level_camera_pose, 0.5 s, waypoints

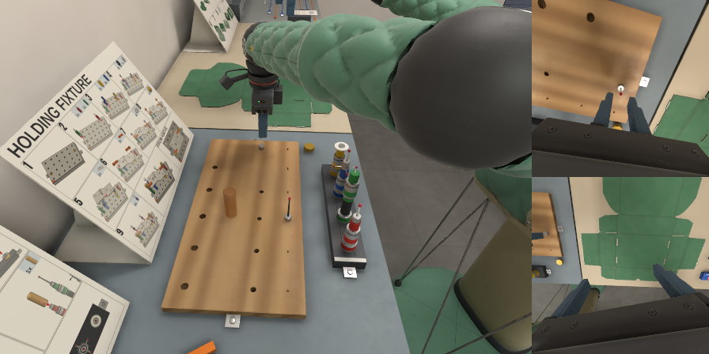R 53 244 985, 0 100 0, -22 0 98, 110. L -4 452 680, 0 100 0, 4 0 100, 26. Base. Camera 516, 0 67 74, 100 -1 0
R513561496500600500478500598110 L499613420500600500504500600026 B500500500

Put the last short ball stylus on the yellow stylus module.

L498626420
